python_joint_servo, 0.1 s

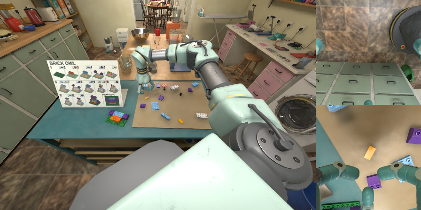R joints 93 35 -105 76 -112 93 9, 587 -246 948, 0 0 -100, -100 -7 0, 30, tips 0 -23 132, 20 12 133, -20 11 132. L joints 104 80 -85 118 -128 133 -100, 358 429 1095, 0 0 -100, 0 -100 0, 142, tips 0 82 147, 71 -41 147, -71 -41 147. Torso joints 407. Base. Head -32 50. Camera 91 -40 1438, 54 -34 -77, -53 -85 0
right.servo_j([1.630, 0.607, -1.836, 1.332, -1.952, 1.620, 0.157])
right.gripper.move(0.030)
right.move_thumb(0.000, -0.023, 0.132)
right.move_index(0.020, 0.012, 0.133)
right.move_middle(-0.020, 0.011, 0.132)
left.servo_j([1.814, 1.404, -1.491, 2.053, -2.234, 2.315, -1.747])
left.gripper.move(0.142)
left.move_thumb(0.000, 0.082, 0.147)
left.move_index(0.071, -0.041, 0.147)
left.move_middle(-0.071, -0.041, 0.147)
torso.move(0.407)
base.move(0.000, 0.000, 0.000)
head.move(-0.557, 0.873)

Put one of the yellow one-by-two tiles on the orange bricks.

right.servo_j([1.595, 0.612, -1.842, 1.304, -1.950, 1.581, 0.082])
right.move_index(0.019, 0.012, 0.133)
head.move(-0.556, 0.873)
